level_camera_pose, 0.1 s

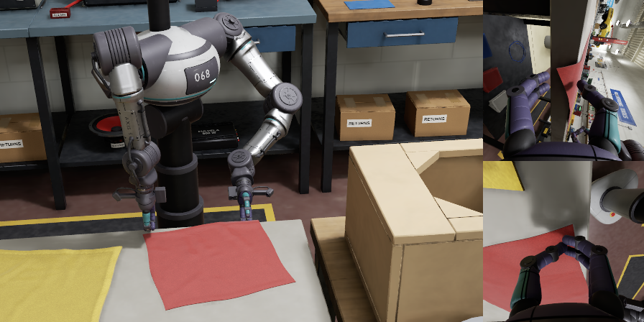R -219 837 1253, 0 100 0, -5 0 100, 0, tips 0 -1 91, 8 4 93, -8 5 93. L -6 871 1333, 8 29 -95, 2 -96 -29, 31, tips 0 21 96, 8 -21 97, -8 -21 97. Camera 1760, -1 47 88, 100 2 0
R445709563500600500495500600000t500500500i500500500m500500500 L498718583508529405502404471031t500500500i500500500m500500500

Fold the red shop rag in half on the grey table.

R445713563500600499495501600016t500487505i500508503m500508503 L499717580508530405502404471032i500499500m500499500
